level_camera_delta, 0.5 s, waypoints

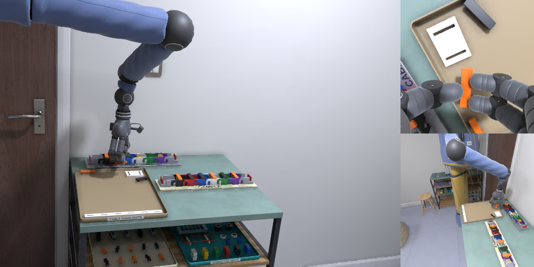R -264 649 1673, -1 100 -5, -16 -5 -99, 7, tips 0 -17 159, 15 13 160, -15 12 160. Base. Camera 717, 3 29 96, 100 -10 0

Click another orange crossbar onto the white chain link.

R543502624500591499493t500506497i500496498m500496498
